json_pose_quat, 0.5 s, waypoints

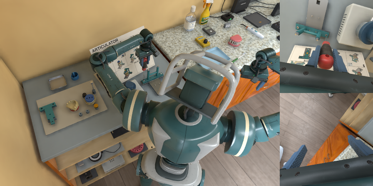R 384 -289 288, 0 0 -100, 0 100 0, 110. L 494 276 202, 0 2 -100, -71 70 1, 31. Base. Camera -407 80 1119, 58 15 -80, 25 -97 1
{"right": {"position": [0.384, -0.289, 0.288], "rotation": [0.000, 0.000, 1.000, 0.000], "gripper": 0.110}, "left": {"position": [0.494, 0.276, 0.202], "rotation": [0.002, -0.386, 0.922, 0.008], "gripper": 0.031}, "base": [0.000, 0.000, 0.000]}

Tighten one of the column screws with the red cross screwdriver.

{"right": {"position": [0.384, -0.290, 0.288]}, "left": {"position": [0.493, 0.276, 0.202], "rotation": [0.006, -0.838, 0.546, 0.004], "gripper": 0.022}}
